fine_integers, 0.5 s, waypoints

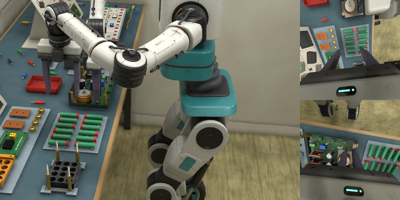R 356 131 48, 0 0 -100, 5 100 0, 18. L 446 297 163, 0 0 -100, -100 6 0, 80. Base. Camera 178 1660 984, -1 -85 -53, -100 -1 4
35577,13092,4784,-851,-31385,7,1769,44593,29741,16262,-21533,22845,-24,8011,0,0,0

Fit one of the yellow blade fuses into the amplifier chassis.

35603,13091,2738,-860,-31400,2,0,44605,29743,16262,-21533,22846,-27,8011,-3,3,-1
